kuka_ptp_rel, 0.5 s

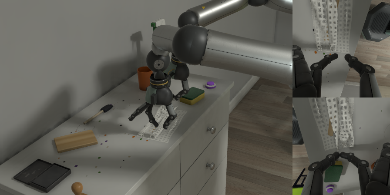R joints 105 1 -115 67 -68 15 152, 647 4 64, 17 0 -99, 98 12 17, 0, tips 0 -13 143, 23 101 131, 0 4 142, -23 98 133. L joints 108 31 -116 88 -74 15 152, 589 207 63, 1 0 -100, -100 -10 0, 16, tips 0 18 145, 23 -101 131, 0 -16 147, -23 -103 129. Torso joints 721. Camera -35 1238 776, 49 -75 -45, -85 -52 -5

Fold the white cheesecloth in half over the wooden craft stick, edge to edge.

R: PTP_REL {A1 -0.61, A2 -0.02, A3 -0.08, A4 0.02, A5 0.33, A6 -0.55, A7 0.12}
R: GRIP(15.4)
R: SET_ring({ring_x 0.0, ring_y -1.7, ring_z 1.3})
L: GRIP(16.8)
